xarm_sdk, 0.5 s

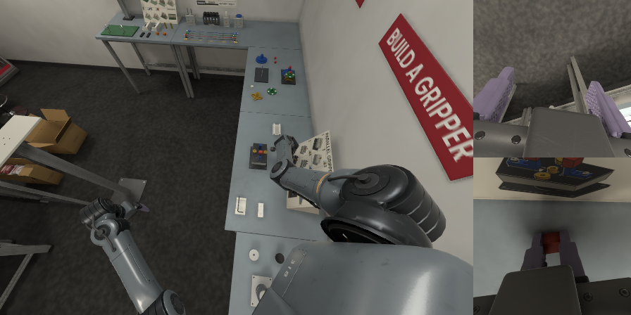R 261 -606 881, 0 0 -100, -66 76 0, 21. L 587 173 1116, 0 0 -100, 0 -100 0, 94. Base. Camera 200 -49 1851, 29 -35 -89, -77 -64 0
right.set_servo_cartesian([261.4, -605.9, 880.9, -179.8, -0.1, -139.1])
right.set_gripper_position(188)
left.set_servo_cartesian([586.8, 173.5, 1116.4, 180.0, 0.0, 0.0])
left.set_gripper_position(850)
base.move(0.0, 0.0, 0.0)

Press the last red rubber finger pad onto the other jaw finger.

right.set_servo_cartesian([274.3, -601.0, 905.7, -179.9, -0.1, -147.0])
right.set_gripper_position(0)
left.set_servo_cartesian([586.8, 173.6, 1116.5, 180.0, 0.0, 0.0])
